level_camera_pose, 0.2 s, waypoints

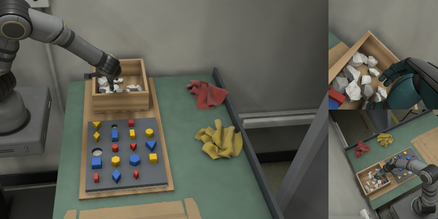R -160 780 998, 1 99 12, 4 -13 99, 41, tips 13 13 104, 18 66 105, 4 66 105. Base. Camera 897, 3 67 74, 100 -5 0
R460695500501599512504487599041t500500500i500500500m500500500 B500500500

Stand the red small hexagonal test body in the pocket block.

R457703504500599511501489599041
